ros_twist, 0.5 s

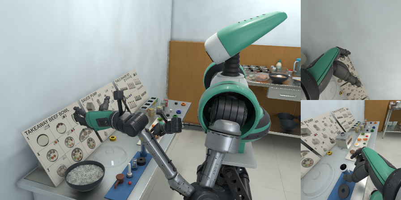R 366 -167 147, 72 2 -70, 4 -100 1, 42, tips 16 7 124, 15 86 126, 6 44 74, -10 40 66, -22 39 59. L 478 248 471, 56 -83 10, -81 -51 28, 96, tips 15 12 123, 21 -106 124, 4 -106 125, -13 -107 122, -28 -104 102. Base. Camera 83 987 797, 22 -91 -35, -97 -24 1

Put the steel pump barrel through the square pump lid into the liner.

right_twist: {linear: {x: 0.005, y: 0.001, z: -0.004}, angular: {x: 0.00, y: 0.00, z: 0.00}}
right_gripper: {position: 0.040}
right_thumb: {thumb_x: -0.002, thumb_y: 0.004, thumb_z: 0.000}
right_index: {index_x: -0.002, index_y: -0.004, index_z: 0.000}
right_middle: {middle_x: 0.000, middle_y: 0.000, middle_z: 0.000}
right_ring: {ring_x: 0.000, ring_y: 0.000, ring_z: 0.000}
right_little: {little_x: 0.000, little_y: 0.000, little_z: 0.000}
left_twist: {linear: {x: 0.000, y: 0.000, z: 0.000}, angular: {x: 0.00, y: 0.00, z: 0.00}}
left_gripper: {position: 0.096}
left_thumb: {thumb_x: 0.000, thumb_y: 0.000, thumb_z: 0.000}
left_index: {index_x: 0.000, index_y: 0.000, index_z: 0.000}
left_middle: {middle_x: 0.000, middle_y: 0.000, middle_z: 0.000}
left_ring: {ring_x: 0.000, ring_y: 0.000, ring_z: 0.000}
left_little: {little_x: 0.000, little_y: 0.000, little_z: 0.000}
cmd_vel: {linear: {x: 0.000, y: 0.000}, angular: {z: 0.000}}
